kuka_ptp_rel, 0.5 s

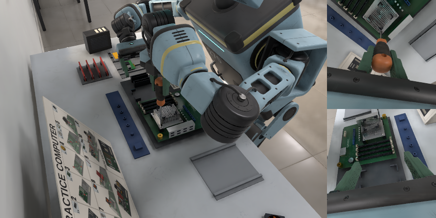R joints 80 65 -51 129 -69 56 -41, 397 -137 130, 0 82 -57, 100 1 0, 90. L joints 128 31 -75 117 105 -104 -61, 406 101 210, 0 1 -100, -50 87 0, 31. Torso joints 357. Base. Camera 659 735 732, -29 -69 -66, -92 40 -2

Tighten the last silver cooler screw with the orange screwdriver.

L: PTP_REL {A1 -2.90, A2 -0.68, A3 3.24, A4 -0.07, A5 -1.40, A6 -2.59, A7 -30.54}
L: GRIP(0.0)
